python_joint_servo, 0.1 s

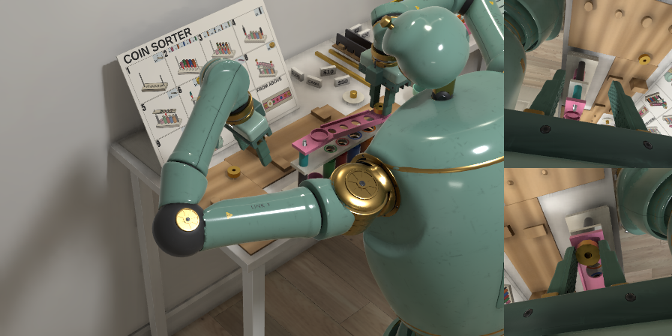R joints 118 35 -79 131 -112 120 148, 371 -112 151, 1 0 -100, -100 0 -1, 27. L joints 128 76 -80 130 162 -113 9, 373 250 210, 0 -34 -94, 100 0 0, 55. Torso joints 184. Base. Camera -605 1068 1241, 59 -49 -64, -64 -77 0
right.servo_j([2.057, 0.614, -1.377, 2.294, -1.952, 2.086, 2.582])
right.gripper.move(0.027)
left.servo_j([2.236, 1.323, -1.399, 2.277, 2.826, -1.965, 0.148])
left.gripper.move(0.055)
torso.move(0.184)
base.move(0.000, 0.000, 0.000)

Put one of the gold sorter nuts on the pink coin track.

right.servo_j([2.058, 0.613, -1.375, 2.296, -1.950, 2.087, 2.584])
right.gripper.move(0.041)
